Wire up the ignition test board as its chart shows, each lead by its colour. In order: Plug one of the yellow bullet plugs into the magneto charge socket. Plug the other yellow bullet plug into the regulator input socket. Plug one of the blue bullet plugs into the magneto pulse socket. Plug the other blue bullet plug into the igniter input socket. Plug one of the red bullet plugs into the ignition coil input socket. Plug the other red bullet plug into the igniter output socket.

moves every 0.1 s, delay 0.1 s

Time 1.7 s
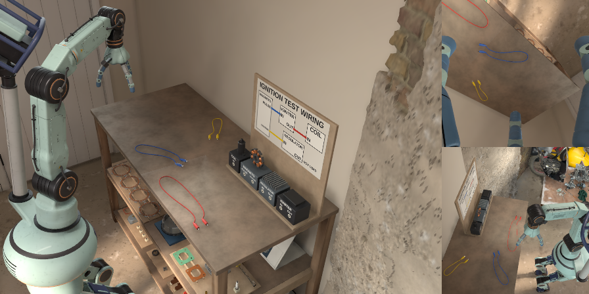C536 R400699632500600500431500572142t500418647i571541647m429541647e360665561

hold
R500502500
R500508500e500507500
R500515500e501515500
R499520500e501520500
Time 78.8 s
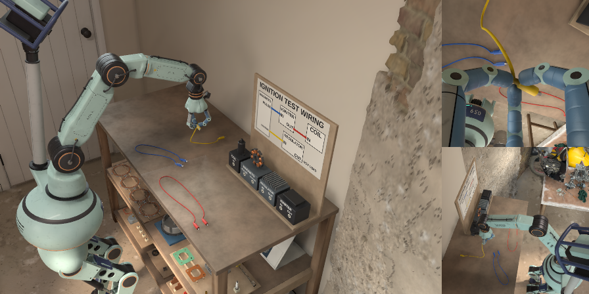C536 R472765655500600500548500412009t500488632i512506633m489505633e399680617

R498479465500490500500
R498481466499489500500
R501483466499489500500
R503486466499489501500
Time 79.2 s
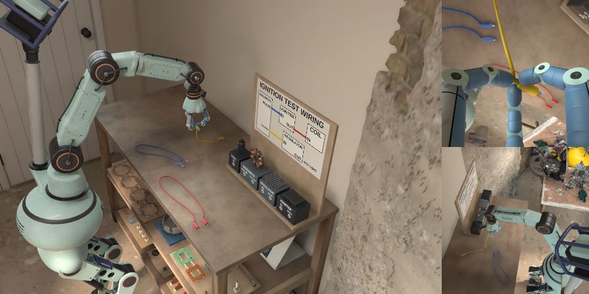C536 R471756640501600500562500421009t500488632i512506633m489505633e393674610

R506488465500489501500
R508489465500488500500
R511491462499488500500
R514492459499488500500
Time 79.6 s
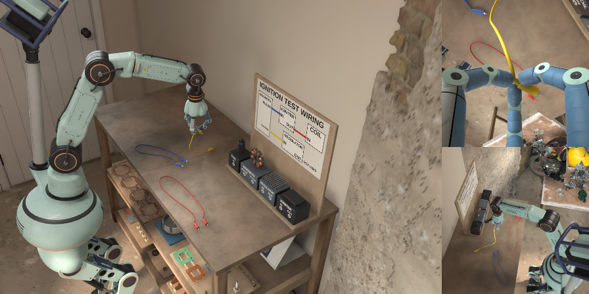C536 R474751625500600500575500433009t500488632i512506633m489505633e391672605

R518492454499487500500
R520492453500486500500
R519494455500486500500
R518495456499486500500
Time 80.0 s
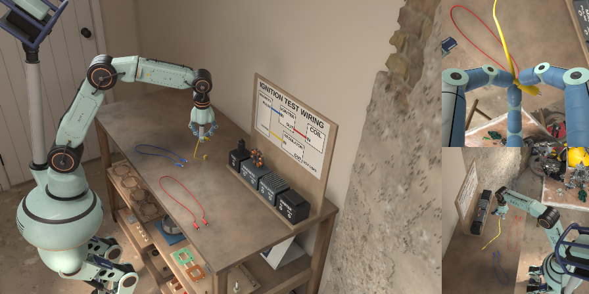C536 R482747605500600501586501450009t500488632i512506633m489505633e395673600

R518495460499486500500
R518496466499486500500
R516497472499485500500
R514499480500485499500
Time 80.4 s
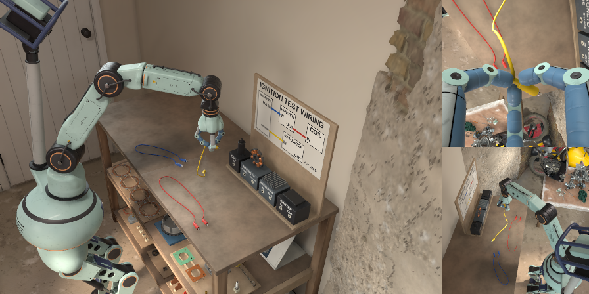C536 R490745588499600500595501469009t500488632i512506633m489505633e403677594

R511502487500486499500
R509506492499486500500
R509513496499485500500
R511520499500484499500
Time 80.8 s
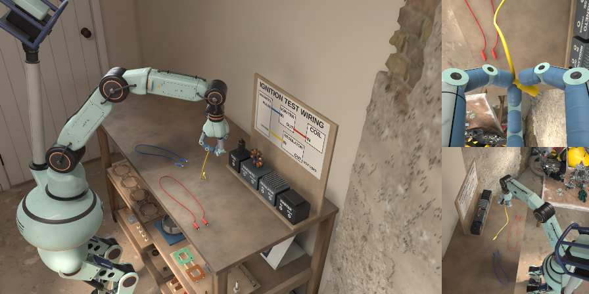C536 R495748583500600500600500494009t500488632i512506633m489505633e409682592

R512525500500484499500
R513529501500484499500
R513532503500485499500
R512535506500485499500
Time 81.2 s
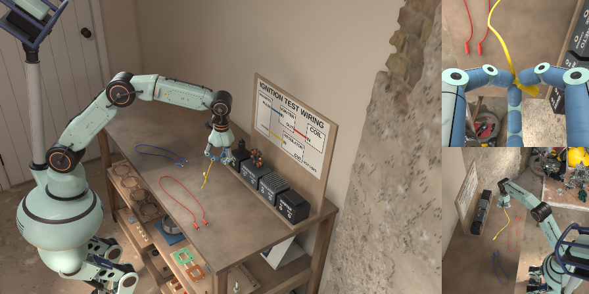C536 R500759583501600500599499516009t500488632i512506633m489505633e413685591

R511534507500485499500
R512533507500486499500
R512534507500487499500
R512536509501487499500
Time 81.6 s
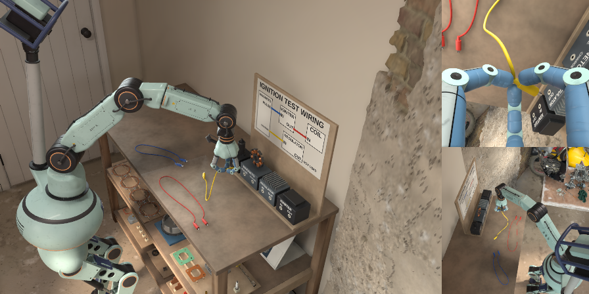C536 R506775587502600500592498539009t500489632i512506633m489505633e420693592

R514540513501486498500
R515540515501487498500
R517539515501488498500
R518536514501490498500
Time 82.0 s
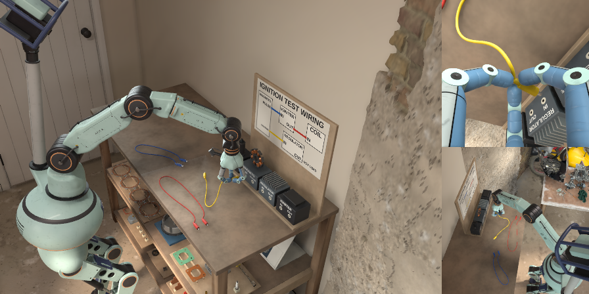C536 R511791592503600502584497554009t500489632i512506633m489505633e426700594

R516528514501493498500
R514521513500496499500
R512515510
R510511508
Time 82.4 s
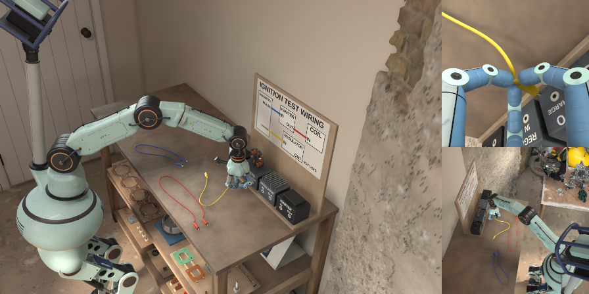C536 R519803598504600503578495562009t500489632i512506633m489505633e434713596

R508506505
R506503503
R504501502
R503500502
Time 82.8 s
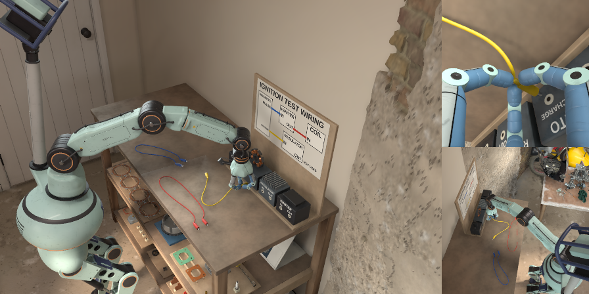C536 R521805600504600503578495562009t500489632i512506633m489505633e436718597

hold
hold
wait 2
R501500500
R503500501501501500500
